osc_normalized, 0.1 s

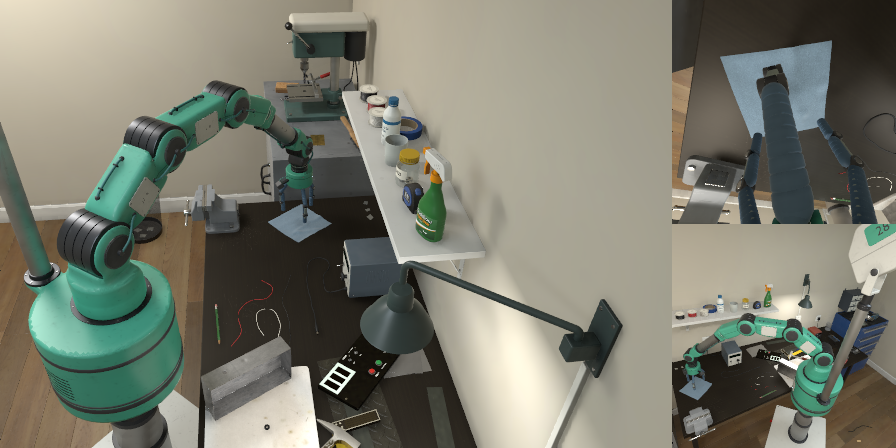R 925 125 57, 0 0 -100, 45 -90 0, 114. Camera -526 -1082 1473, 64 46 -62, 60 -80 3

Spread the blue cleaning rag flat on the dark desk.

[0.007, 0.003, -0.071, 0.000, 0.000, 0.000, -0.79]
